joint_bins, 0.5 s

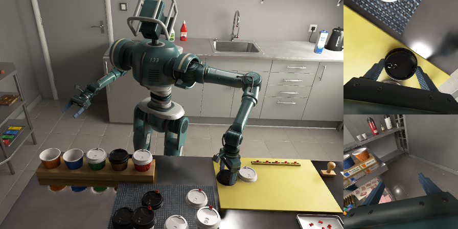R joints -46 34 19 132 12 -22 27, 368 -369 84, 93 0 -38, 0 -100 0, 89. L joints 78 102 -106 98 -92 62 -42, 267 573 32, 0 0 -100, -62 -79 0, 81. Torso joints 503. Base. Camera 1175 835 898, -72 -45 -52, -54 84 3

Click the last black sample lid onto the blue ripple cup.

128 128 128 128 128 128 128 207 135 145 169 144 132 176 127 168 128 128 128 128
